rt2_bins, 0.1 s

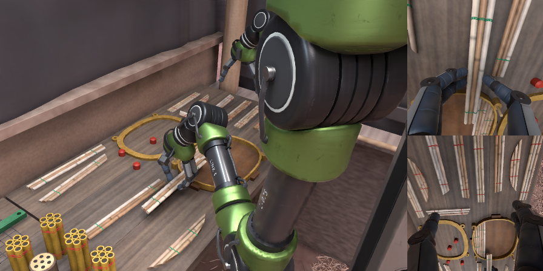R 418 -540 164, 0 0 -100, -99 10 0, 126, tips 0 -75 146, 12 74 147, -12 74 147. L 422 -86 44, 6 0 -100, 99 -11 6, 26, tips 0 22 145, 12 -21 146, -12 -22 146. Base. Camera 52 601 675, 34 -78 -53, -90 -43 5

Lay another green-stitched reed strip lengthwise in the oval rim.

0 128 128 128 128 128 128 0 128 128 128 128 128 128 128 128 128 128 124 128 128 128 128 233 128 128 128 128 128 128 128 128 128 128 128 128
